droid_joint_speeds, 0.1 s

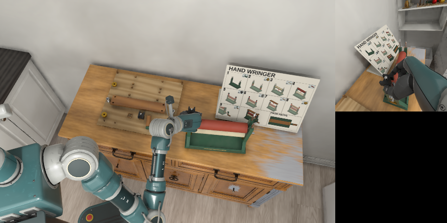R joints -37 19 57 132 8 -74 101, 236 -582 271, 64 -26 -72, -39 -92 0, 13, tips 15 27 124, 15 65 125, 7 45 63, -10 42 56, -22 42 51. Torso joints 882. Base. Camera -254 -348 1256, 47 -12 -88, -29 -96 -2

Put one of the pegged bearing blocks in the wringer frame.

[0.03, -0.10, -0.09, -0.12, -0.12, 0.19, 0.01, 1.00, 0.000, 0.000, 0.000, 0.000, 0.000, 0.000, 0.000, 0.000, 0.000, 0.000, 0.000, 0.000, 0.000, 0.000, 0.000, 0.001, 0.000, 0.000, 0.00]
